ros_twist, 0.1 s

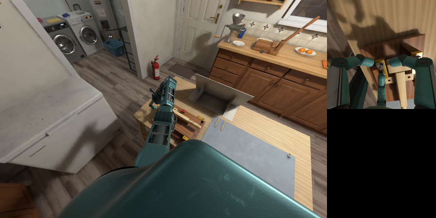R 397 -436 126, 0 0 -100, -69 -73 0, 39, tips 0 -28 137, 24 14 136, -24 14 136. Base. Head -53 54. Camera 74 -59 791, 35 -47 -81, -80 -60 0

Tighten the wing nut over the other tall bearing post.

twist: {linear: {x: 0.000, y: 0.000, z: 0.000}, angular: {x: 0.00, y: 0.00, z: 0.00}}
gripper: {position: 0.039}
thumb: {thumb_x: 0.000, thumb_y: 0.000, thumb_z: 0.000}
index: {index_x: 0.000, index_y: 0.000, index_z: 0.000}
middle: {middle_x: 0.000, middle_y: 0.000, middle_z: 0.000}
cmd_vel: {linear: {x: 0.000, y: 0.000}, angular: {z: 0.00}}
head: {pan: 0.00, tilt: 0.00}
